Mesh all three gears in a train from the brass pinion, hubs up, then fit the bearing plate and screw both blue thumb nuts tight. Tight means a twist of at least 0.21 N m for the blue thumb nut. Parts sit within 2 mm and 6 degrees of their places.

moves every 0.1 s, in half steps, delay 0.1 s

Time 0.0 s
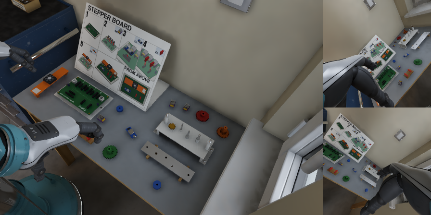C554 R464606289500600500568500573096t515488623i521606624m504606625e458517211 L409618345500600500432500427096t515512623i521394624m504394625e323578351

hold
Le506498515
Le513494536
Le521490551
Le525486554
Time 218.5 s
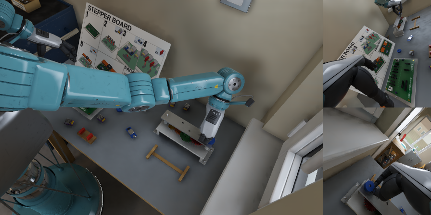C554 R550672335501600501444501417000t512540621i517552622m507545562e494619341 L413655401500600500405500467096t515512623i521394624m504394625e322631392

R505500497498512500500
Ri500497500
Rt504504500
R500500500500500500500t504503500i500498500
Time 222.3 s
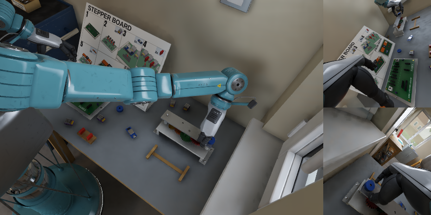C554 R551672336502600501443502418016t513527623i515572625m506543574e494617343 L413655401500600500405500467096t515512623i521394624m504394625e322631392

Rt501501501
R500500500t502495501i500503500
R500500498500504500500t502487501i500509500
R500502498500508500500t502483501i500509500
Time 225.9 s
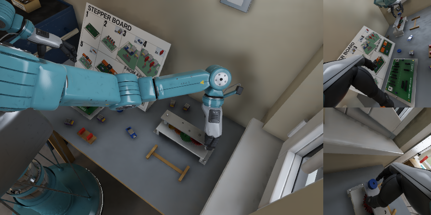C554 R553672336500600502504502400036t515512624i515581625m506543574e479629344 L413655401500600500405500467096t515512623i521394624m504394625e322631392

R502500500500442500500
R502500500500444500500
R500502500500444500500
R500502500500444500500
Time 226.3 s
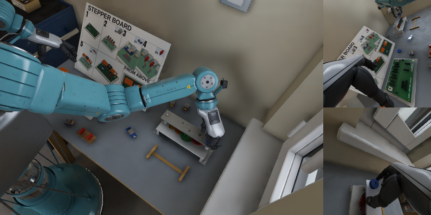C554 R553672336499600502545502411036t515512624i515582625m506543574e471637338 L413655401500600500405500467096t515512623i521394624m504394625e322631392

R500500498500444500500
R500500498500444500500
R500502498500444500500
R500502500500444500500
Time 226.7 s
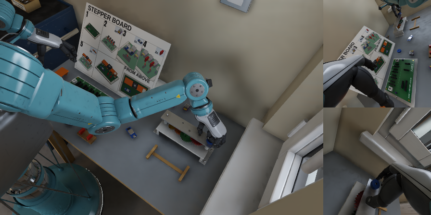C554 R553672336499600501577502437036t515512624i515582625m506543574e466642330 L413655401500600500405500467096t515512623i521394624m504394625e322631392

R500502500500444500500
R500502498500444500500
R500502498500444500500
R500500498500456500500t499501501
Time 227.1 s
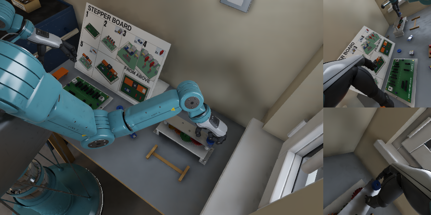C554 R553672336498600500596502473036t516512624i515582625m506543574e464645320 L413655401500600500405500467096t515512623i521394624m504394625e322631392

R500500498500478500500
R502502498
hold
hold
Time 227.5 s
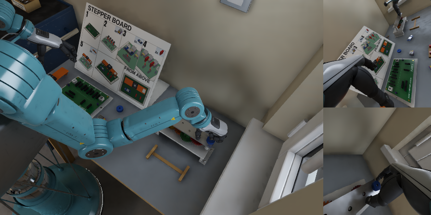C554 R553671336498600500599502488036t515512625i515582625m506543574e464646318 L413655401500600500405500467096t515512623i521394624m504394625e322631392

R500502500
hold
Rt499501499
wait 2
Rt500501500
Rt500505500i500495500
hold
Ri500495500
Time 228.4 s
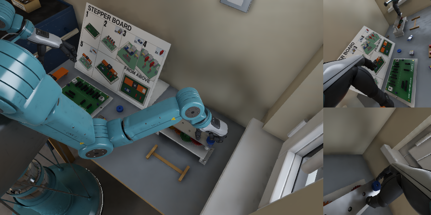C554 R553671336498600500599502488033t515513624i515579625m506543574e464646318 L413655401500600500405500467096t515512623i521394624m504394625e322631392

Rt500504500i500495500
Rt501504500i500495500
Ri500499500
Rt500504500i500501500
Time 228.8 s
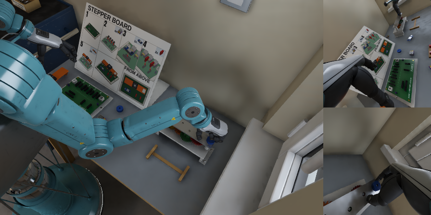C554 R553671336498600500599502488026t515518624i515576625m506543574e464646318 L413655401500600500405500467096t515512623i521394624m504394625e322631392

Rt500504500
R500504500t500505500
hold
Rt500505500
Rt500505500
Rt500505500
R500504500500500500500t500505500
Rt500506500
hold
R502502498500500500500t500506500
Rt500507499
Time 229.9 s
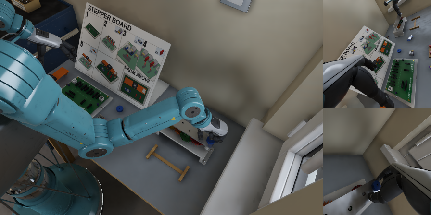C554 R553671336498600500599502488021t515524625i515577625m506543574e465646318 L413655401500600500405500467096t515512623i521394624m504394625e322631392

R500504500t500506499
Rt500506500
R500502500t500504500
Rt500504500
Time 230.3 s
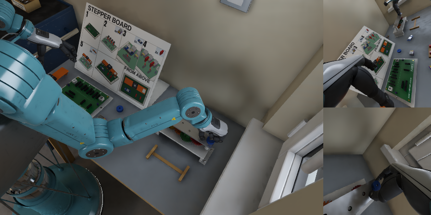C554 R553671336498600500599502488016t515529625i515576625m506543574e465646318 L413655401500600500405500467096t515512623i521394624m504394625e322631392

Rt500506500
hold
Rt500506499
Rt500507499
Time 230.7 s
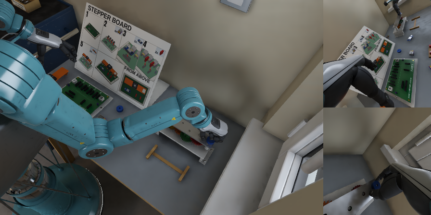C554 R553671336497600500599503488013t515532625i515577625m506543574e465646318 L413655401500600500405500467096t515512623i521394624m504394625e322631392

Rt500506499
hold
Rt500503498i500496499m500500499
Rt501507497i501491499m500500497
Rt501511496i501488498
Rm500500497
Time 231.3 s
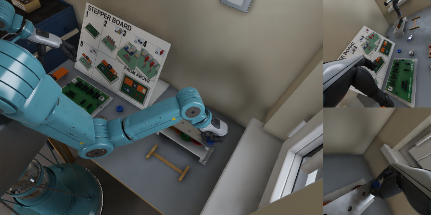C554 R553671336498600500599502488007t515537624i515574625m506543572e465646318 L413655401500600500405500467096t515512623i521394624m504394625e322631392

R500504500m500500497
Rm500500497
Rm500500497
R500504500500500502500m500500497
hold
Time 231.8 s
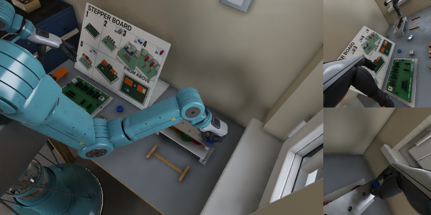C554 R553671336498600500599502488007t515537624i515574625m506544568e465646318 L413655401500600500405500467096t515512623i521394624m504394625e322631392

Rm500500497
hold
hold
Rm500501498
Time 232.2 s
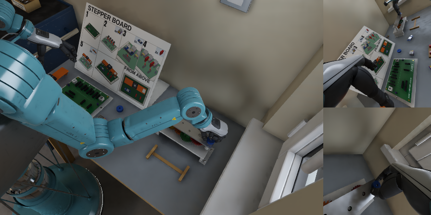C554 R553671336497600500599503488007t515537624i515574625m506544565e465645318 L413655401500600500405500467096t515512623i521394624m504394625e322631392

hold
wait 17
R500502500500512500500
R500504500500536500500
R500504500500554500500
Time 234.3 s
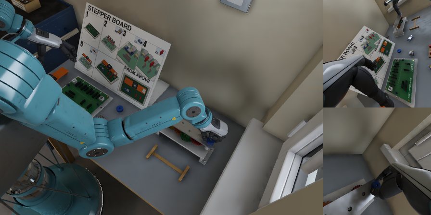C554 R553671336497600501598503481007t514537624i516574625m506545563e465645321 L413655401500600500405500467096t515512623i521394624m504394625e322631392

R498504500500560500500
R498504498500566500500t504510497
R498504498498572500500
R500504500498576500500t507510497
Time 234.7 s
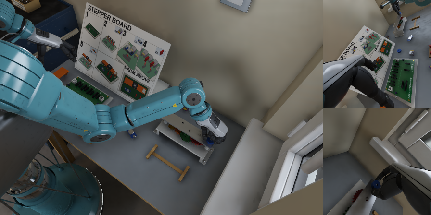C554 R553671336498600503581503441007t511538623i517574625m506545563e467641333 L413655401500600500405500467096t515512623i521394624m504394625e322631392

R498504500498564502500
R502504502500544500500t509510497
R502504500500530500500
R500502500500526500500
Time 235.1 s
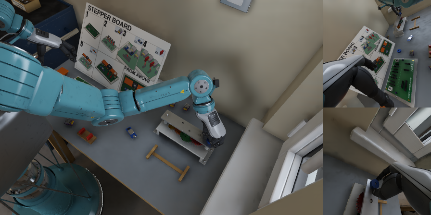C554 R553671336499600503551503414006t510538623i516574625m506545563e471636340 L413655401500600500405500467096t515512623i521394624m504394625e322631392

R500504500500526500500
R500504500500526500500t511509497i499489498
R500500500500496500500
Rt506509497i499488498
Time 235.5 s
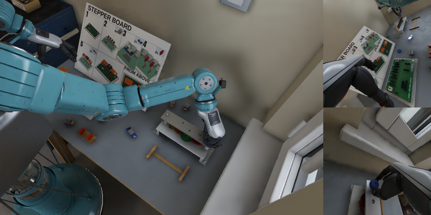C554 R553671336500600503538502407008t510538623i517575626m506545563e472635341 L413655401500600500405500467096t515512623i521394624m504394625e322631392

hold
hold
hold
R500500500500500500500t504507499i500492499
Rt501502500i500498500
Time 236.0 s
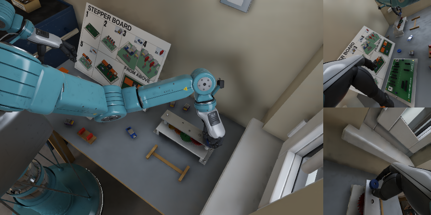C554 R553671336500600502544502410007t510538623i516575625m506545563e471635341 L413655401500600500405500467096t515512623i521394624m504394625e322631392

Rt500499500i500501500
Rt500498500i500502500
Rt501497500i500502500
Rt501497500i500503500
Rt502490500i500506500m500499502
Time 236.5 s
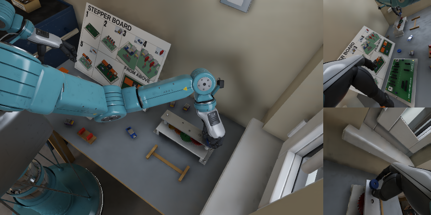C554 R553671336500600503544502410011t510535623i516577626m506545563e472635341 L413655401500600500405500467096t515512623i521394624m504394625e322631392

Rt504475500i500511500m500499506
Rt505472500i499509500
Rt503485501i499504500m500500506
Rt501497501i499498500m500500506
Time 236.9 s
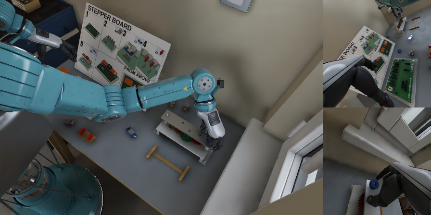C554 R553671336500600503544502410041t515509624i516587626m506543569e472635341 L413655401500600500405500467096t515512623i521394624m504394625e322631392

Ri499496500
Rt500502500i500496500
Ri500496500
hold
hold
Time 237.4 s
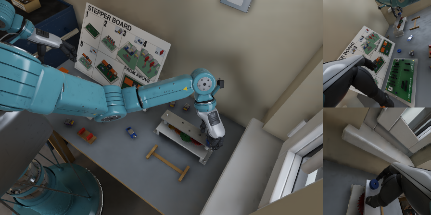C554 R553671336500600502544502410035t515512624i515581626m506543574e472635341 L413655401500600500405500467096t515512623i521394624m504394625e322631392

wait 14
R500500500500498500500
hold
R500500500500498500500
R500500500500498500500
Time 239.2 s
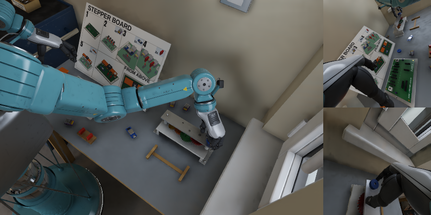C554 R553671336500600502545502411035t515512624i515581626m506543574e471635341 L413655401500600500405500467096t515512623i521394624m504394625e322631392

hold
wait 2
R502500502
hold
hold
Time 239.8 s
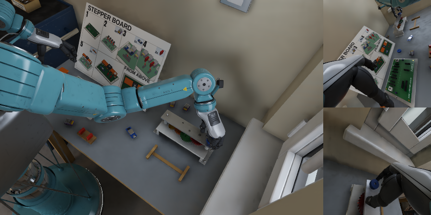C554 R553671336500600502545502411035t515512624i515581626m506543574e471635341 L413655401500600500405500467096t515512623i521394624m504394625e322631392

hold
Rt500502500i500497500
Rt500504500i500495500
hold
Rt500504500i500494500
Rt500504500i500494500
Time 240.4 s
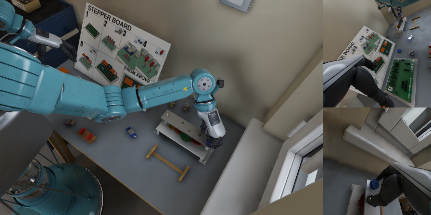C554 R553671336500600502545502411030t515515624i515577626m506543574e471635341 L413655401500600500405500467096t515512623i521394624m504394625e322631392

Rt500504500i500494500
Rt500504500i500498500
Rt500504500i500499499
Rt500504500
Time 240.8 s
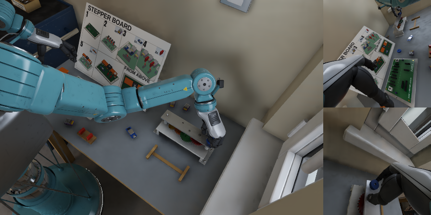C554 R553671336500600502545502411024t515521624i515575626m506543574e472635341 L413655401500600500405500467096t515512623i521394624m504394625e322631392

Rt500504500
R500502500t500505500i500499500
Rt500505500i500499500
R500504500t500505500
Rt500505500
Rt500506500
Ri500499500
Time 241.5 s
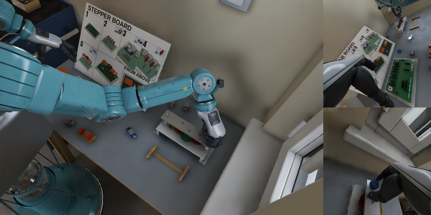C554 R553671336500600503546503411019t515526625i515576626m506543574e472635341 L413655401500600500405500467096t515512623i521394624m504394625e322631392

R500504498t500506499
Rt500506499
Rt500506500
Rt500504500
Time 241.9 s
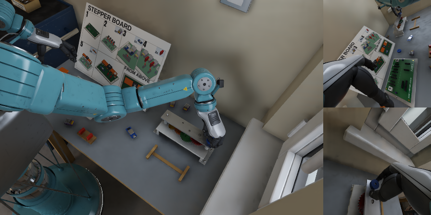C554 R553671336500600503546503411014t515531625i515576626m506543574e472635341 L413655401500600500405500467096t515512623i521394624m504394625e322631392

Rt500505500
R500504498t500506499
R500504498500500500500t500507499
Rt500506499
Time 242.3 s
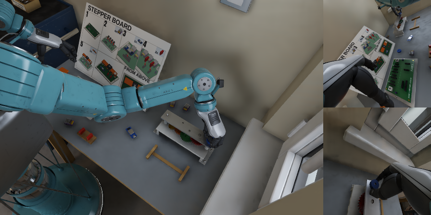C554 R553671336500600503546503411010t515535625i515576626m506543574e472635341 L413655401500600500405500467096t515512623i521394624m504394625e322631392

Rt500501500
Rt501504498i501494499
Rt501508497i501490499m500500497
Rt501512496i501487498
Rm500500497
Rm500500497
R498504500m500500497
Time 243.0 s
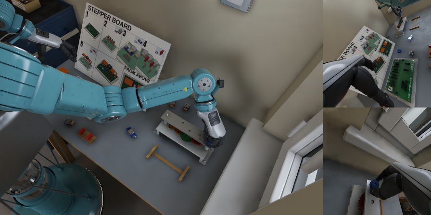C554 R553671336500600503546503411008t515536624i515575626m506543570e471635341 L413655401500600500405500467096t515512623i521394624m504394625e322631392

Rm500500497
hold
Rm500500497
hold
Rm500500497
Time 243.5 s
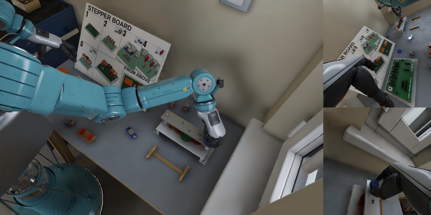C554 R553671336500600503546503411008t515536624i515575626m506544566e471636341 L413655401500600500405500467096t515512623i521394624m504394625e322631392

hold
hold
R500504500500502502500m500501499
R500504500500510502500
R500504500500518500500
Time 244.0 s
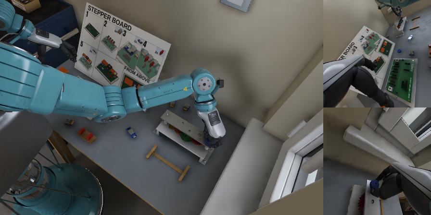C554 R554671336500600503543503410008t514536624i516575626m506544563e472635341 L413655401500600500405500467096t515512623i521394624m504394625e322631392

R498504498500522500500
R498506498500524502500
R498504498500524502500
R498504498500524502500
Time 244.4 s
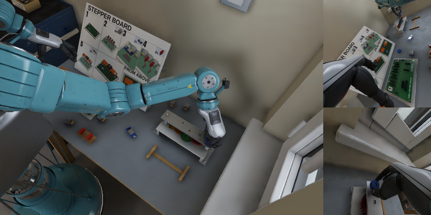C554 R554671336501600503529502404008t511536624i517575626m506544563e475632343 L413655401500600500405500467096t515512623i521394624m504394625e322631392

R496504497502518502500
R498506498502514502500
R498504500500512502500
R498500500500496500500
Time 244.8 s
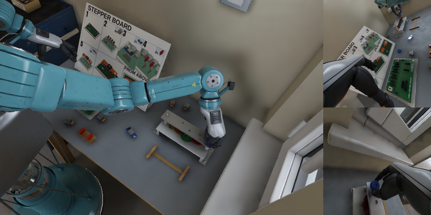C554 R555671336501600503521503402009t509536624i518575626m506544563e477631344 L413655401500600500405500467096t515512623i521394624m504394625e322631392

hold
hold
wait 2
Rt506509497i500488498
Rt505498500i499494499m500500503
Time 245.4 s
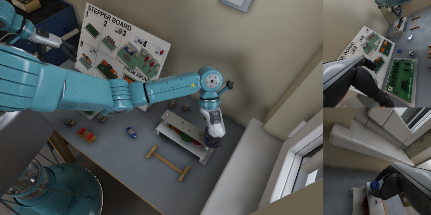C554 R554671336501600503524503403009t510536624i517575626m506544563e476631344 L413655401500600500405500467096t515512623i521394624m504394625e322631392

Rt505484501i498502500m500498507
Rt505477501i498506500m500499507
Rt503477500i498507500m500500506
Rt501484499i499506499m500501505
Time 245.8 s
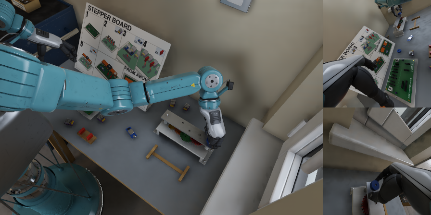C554 R554671336501600503524503403031t515516625i515580626m506543571e476631344 L413655401500600500405500467096t515512623i521394624m504394625e322631392

Rt500495499i500502499
Rt499501500m500500502
hold
Rt500502500
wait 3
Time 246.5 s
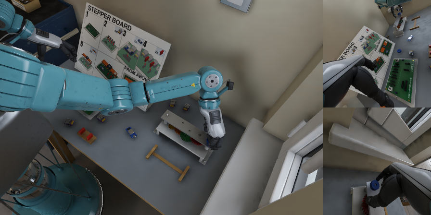C554 R554671336501600503524503403035t515513624i515582625m506544574e476631344 L413655401500600500405500467096t515512623i521394624m504394625e322631392

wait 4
R500498498498500500500i500499500
R503498496496500501500t500507500i500492500m500500499
R503498494496500501500t500502500i500498500m500500501
R503498494496500501500t500504500i500495500m500500501
R503500496t500503500i500496500m500500501
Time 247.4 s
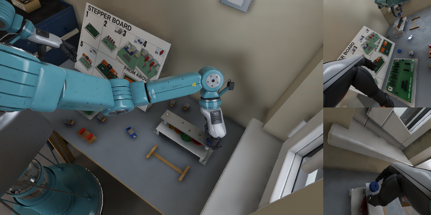C554 R555671335500600500524500403029t515516624i515577625m506544575e477631343 L413655401500600500405500467096t515512623i521394624m504394625e322631392

R502500498498500500500
Ri500498500m500500499
Rt500511498i501489498m500500497
Rt500504500i500497500m500500499
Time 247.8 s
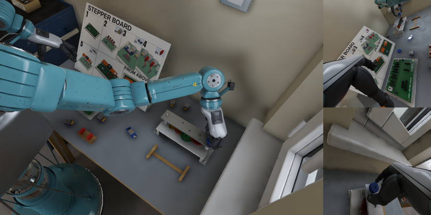C554 R555671335501600499524499403022t515521624i516571625m506544574e478631343 L413655401500600500405500467096t515512623i521394624m504394625e322631392

Rt500503501i500498501m500500501
Rt500503500i500497500m500500501
Rt501516496i502485496m500500498
Rt500501500i500499500m500500501
Rt500503500i500497500m500500501
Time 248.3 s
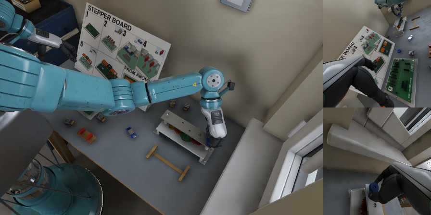C554 R555671335500600499524499403014t515526624i516567625m506543573e478631343 L413655401500600500405500467096t515512623i521394624m504394625e322631392

Rt501514496i501486496m500500499
Rt502526491i503475490m500500497
Rt503528490i504473489m500500497
Rt504528490i504473489m500500497
Rm500500497
Rm500500497
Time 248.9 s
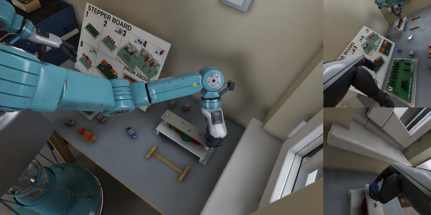C554 R555671335500600499524499403010t515529624i522564625m506543570e477631343 L413655401500600500405500467096t515512623i521394624m504394625e322631392

Rt504528489m500500497
hold
Rt505528489m500500497
Rt505525491i495476490m500500497
Rt505522493i494480492
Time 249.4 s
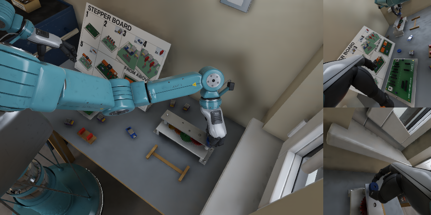C554 R555671335500600499523499403009t515529624i524563625m506543566e477631343 L413655401500600500405500467096t515512623i521394624m504394625e322631392

Rt506519494i496482494m500501498
R496502497500504502500t508518495i500485495
R496502497500508500500t508517495i501486496m500501499
R496502497500510500500t508516495i501487496
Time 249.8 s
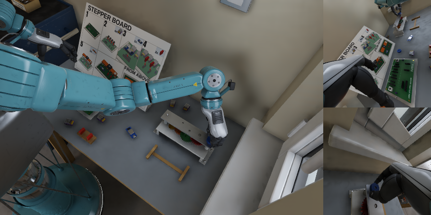C554 R556671335501600499522499403012t514528624i516565625m506544563e478630343 L413655401500600500405500467096t515512623i521394624m504394625e322631392

R494502497500512502500t508515495i501488496
R494502499500510502500t503513496
R494500499500508502500i501490497
R492500499500506502500t500512497
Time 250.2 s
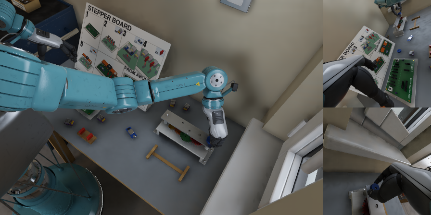C554 R556671335501600499517499401010t520529624i516564624m506545563e479629344 L413655401500600500405500467096t515512623i521394624m504394625e322631392

R492500499500506502500
R492500499500506500500
R492500499500508500500t500512497
R492502501500510502500
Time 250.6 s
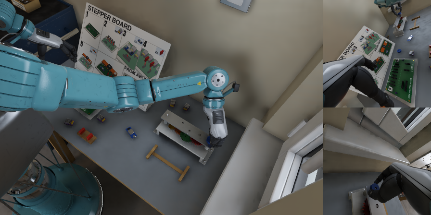C554 R556671335501600499513499401010t519529624i516564624m506545563e480628344 L413655401500600500405500467096t515512623i521394624m504394625e322631392

R492502499500514502500
R492500499500516502500
R492500499500516502500
R492500501500514502500
